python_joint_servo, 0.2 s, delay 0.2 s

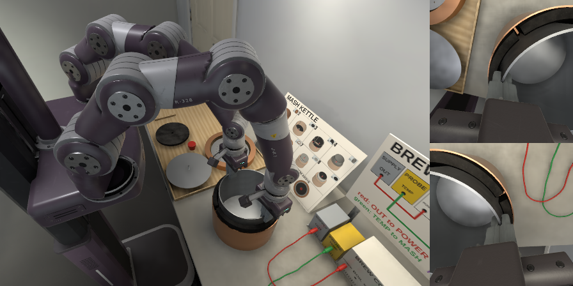R joints 21 42 27 89 0 21 -29, 435 -332 176, 0 0 -100, 14 -99 0, 4. L joints -44 55 22 67 0 37 52, 409 -148 175, 0 0 -100, 14 -99 0, 4. Torso joints 928. Base. Camera 151 -585 819, 29 65 -70, 91 -40 0
right.servo_j([0.364, 0.737, 0.479, 1.558, 0.002, 0.364, -0.506])
right.gripper.move(0.004)
left.servo_j([-0.770, 0.952, 0.385, 1.166, -0.001, 0.638, 0.910])
left.gripper.move(0.004)
torso.move(0.928)
base.move(0.000, 0.000, 0.000)

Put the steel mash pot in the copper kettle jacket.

right.servo_j([0.366, 0.754, 0.480, 1.545, 0.002, 0.361, -0.507])
right.gripper.move(0.000)
left.servo_j([-0.770, 0.965, 0.386, 1.158, -0.007, 0.629, 0.909])
left.gripper.move(0.000)
